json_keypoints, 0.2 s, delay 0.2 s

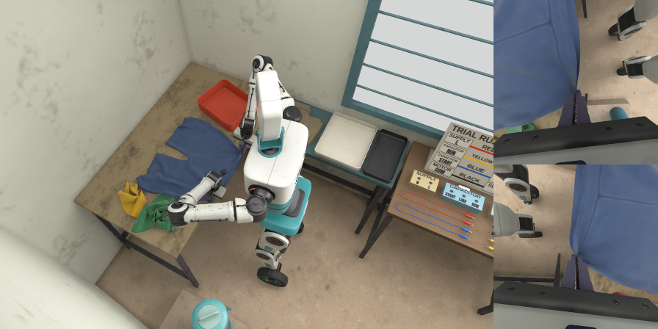R 307 -244 824, 17 5 -98, 98 -15 16, 4. L 357 85 824, 17 -4 -98, -97 14 -18, 3. Base. Camera -177 820 2596, 21 -48 -85, -94 -33 -4
{"right": {"points": [286.9, -250.3, 942.1, 295.6, -242.2, 822.1, 318.6, -245.8, 825.9]}, "left": {"points": [336.8, 90.1, 942.2, 346.0, 86.7, 822.0, 368.7, 83.4, 826.1]}, "base": [0.0, 0.0, 0.000]}

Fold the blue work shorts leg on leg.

{"right": {"points": [287.4, -250.2, 941.6, 289.2, -241.1, 820.6, 325.0, -246.7, 826.3]}, "left": {"points": [336.7, 90.1, 942.1, 338.5, 87.8, 820.7, 375.8, 82.3, 827.4]}}
